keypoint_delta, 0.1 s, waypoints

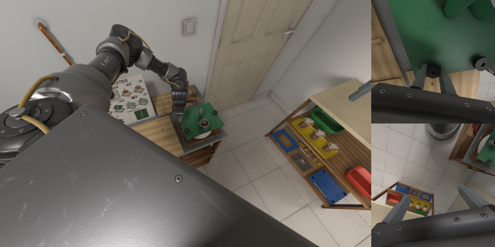R 526 281 225, 0 100 0, -85 0 53, 110. L -31 691 456, 0 100 0, -2 0 -100, 29. Base. Head 32 59. Camera 817, 0 86 51, 100 0 0

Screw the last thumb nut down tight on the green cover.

R500499501 L501501500482500516519500483 B500500500 E500500
